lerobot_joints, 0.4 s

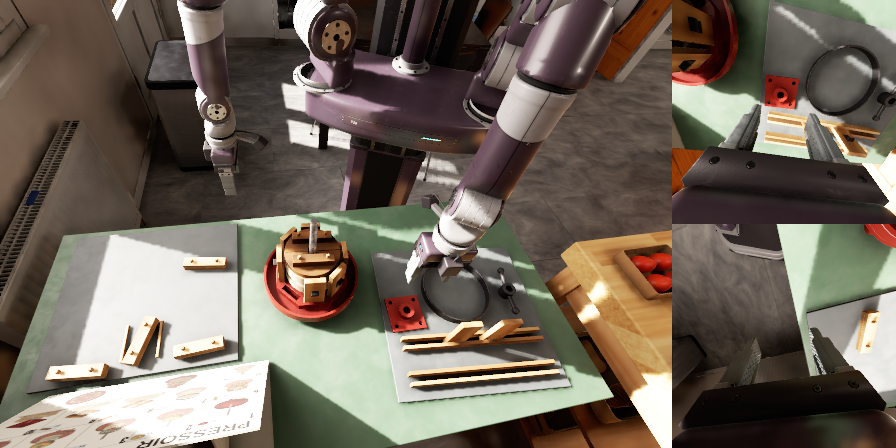R joints 54 8 76 91 2 5 15, 202 -384 132, 0 0 -100, 95 32 0, 70. L joints -11 31 31 106 4 12 26, 380 122 182, -1 -1 -100, -31 95 -1, 62. Torso joints 881. Base. Camera 744 -41 760, -60 -6 -80, -22 97 9
{"right_j1.pos": 54.1, "right_j2.pos": 7.7, "right_j3.pos": 76.5, "right_j4.pos": 91.0, "right_j5.pos": 2.3, "right_j6.pos": 4.6, "right_j7.pos": 14.9, "right_grip.pos": 74, "left_j1.pos": -11.2, "left_j2.pos": 30.7, "left_j3.pos": 31.5, "left_j4.pos": 106.1, "left_j5.pos": 3.8, "left_j6.pos": 11.8, "left_j7.pos": 25.6, "left_grip.pos": 66, "t1.pos": 880.7, "forward.pos": 0.0, "left.pos": 0.0, "turn_left.pos": 0.0}

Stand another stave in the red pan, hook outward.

{"right_j1.pos": 54.1, "right_j2.pos": 7.8, "right_j3.pos": 76.5, "right_j4.pos": 91.1, "right_j5.pos": 2.0, "right_j6.pos": 4.6, "right_j7.pos": 15.2, "right_grip.pos": 74, "left_j1.pos": 3.3, "left_j2.pos": 36.8, "left_j3.pos": 30.3, "left_j4.pos": 99.2, "left_j5.pos": 1.4, "left_j6.pos": 14.0, "left_j7.pos": 13.0, "left_grip.pos": 66, "t1.pos": 880.7, "forward.pos": 0.0, "left.pos": 0.0, "turn_left.pos": 0.0}
